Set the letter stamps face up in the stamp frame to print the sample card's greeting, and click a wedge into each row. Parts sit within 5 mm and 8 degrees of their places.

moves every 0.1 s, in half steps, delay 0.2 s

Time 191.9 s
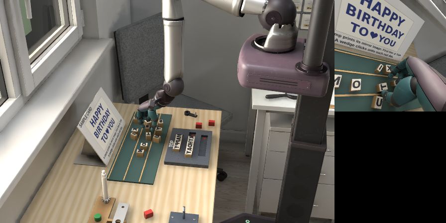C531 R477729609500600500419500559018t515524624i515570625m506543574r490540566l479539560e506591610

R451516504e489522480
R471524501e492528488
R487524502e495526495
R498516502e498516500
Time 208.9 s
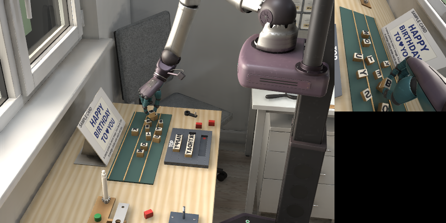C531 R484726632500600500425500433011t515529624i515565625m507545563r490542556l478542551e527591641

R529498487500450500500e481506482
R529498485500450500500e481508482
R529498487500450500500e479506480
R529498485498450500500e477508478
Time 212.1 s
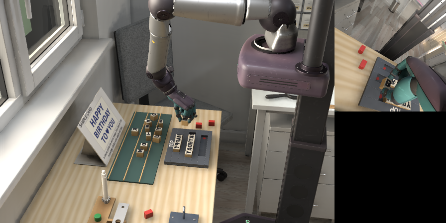C531 R519726616500600500597500477011t516529624i515565625m507545563r490542556l478542551e498598574

R526542488
R515544495
R506538499
R502524500
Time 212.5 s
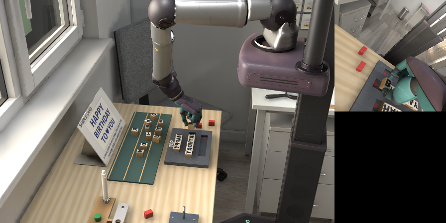C531 R524731613500600500599500485011t516529624i515565625m507545563r490542556l478542551e498604570

hold
hold
hold
hold
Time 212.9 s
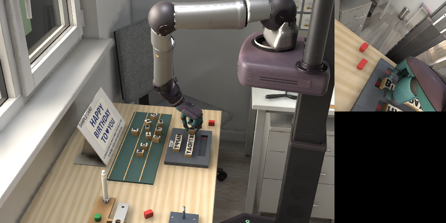C531 R524735613500600500599500485011t516529624i515565625m507545563r490542556l478542551e498606571

R504500499
R505502497
R505504495
R503506496
hold
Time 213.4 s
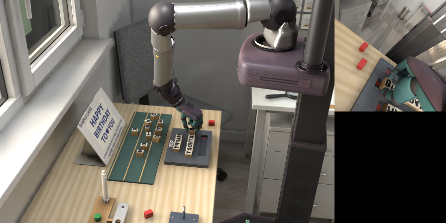C531 R525735612500600500599500485011t516529624i515565625m507545563r490542556l478542551e498607570

hold
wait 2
R504500501500498500500
hold
hold
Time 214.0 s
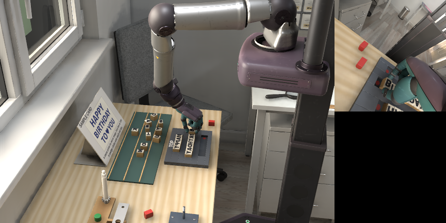C531 R525736612500600500599500486011t516529624i515565625m507545563r490542556l478542551e498607570

hold
R502500500
R502502500
R502506500
R502508498
R503508496
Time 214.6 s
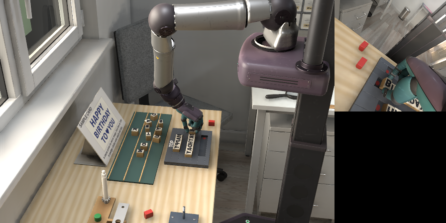C531 R525736612500600500599500486011t516529624i515565625m507545563r490542556l478542551e499608570

R501508494t500513496
R501508494
hold
R502504498
